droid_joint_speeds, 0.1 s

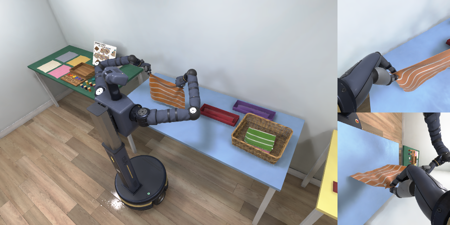R joints 92 56 -70 95 123 -79 -99, 536 -194 324, 53 26 -81, -60 78 -14, 0, tips 11 40 125, 17 51 126, 6 45 63, -11 43 56, -22 42 51. L joints 111 55 -92 113 82 -69 67, 537 166 325, -1 -26 -97, -100 1 0, 0, tips 13 -40 125, 17 -51 126, 7 -45 63, -10 -43 56, -22 -42 51. Torso joints 679. Base. Camera -529 -1050 1336, 52 51 -69, 63 -77 -10

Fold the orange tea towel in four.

[-0.01, -0.12, 0.01, -0.23, -0.03, -0.07, -0.10, 1.00, 0.000, 0.000, 0.000, 0.000, 0.000, 0.000, 0.000, 0.000, 0.000, 0.000, 0.000, 0.000, 0.000, 0.000, 0.000, -0.04, -0.07, 0.00, -0.11, -0.08, 0.04, 0.01, 1.00, 0.000, 0.000, 0.000, 0.000, 0.000, 0.000, 0.000, 0.000, 0.000, 0.000, 0.000, 0.000, 0.000, 0.000, 0.000, 0.000, 0.000, 0.000, 0.00]
